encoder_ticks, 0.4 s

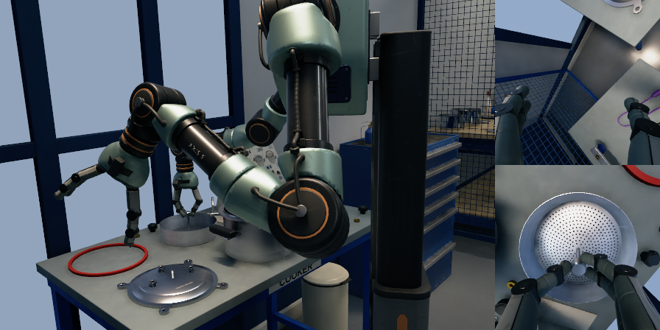R joints 30 20 50 18 -82 -11, 550 -426 92, 0 0 -100, 100 -4 0, 14, tips 0 -17 146, 12 12 148, -12 17 147. L joints -12 30 142 19 -90 23, 434 284 320, 58 0 -81, -81 0 -58, 126, tips 0 75 145, 12 -74 147, -12 -74 147. Torso joints 943. Base. Camera -15 954 556, 24 -95 -20, -97 -23 -4
2391,2278,2621,2250,1113,1925,14,0,-17,146,12,12,148,-12,17,147,1906,2388,3661,2267,1027,2312,126,0,75,145,12,-74,147,-12,-74,147,943,0,0,2048

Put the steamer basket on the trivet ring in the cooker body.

2388,2280,2632,2252,1105,1928,0,0,1,138,12,-1,141,-12,2,142,1905,2389,3662,2268,1027,2313,126,0,75,145,12,-74,147,-12,-74,147,943,0,0,2048
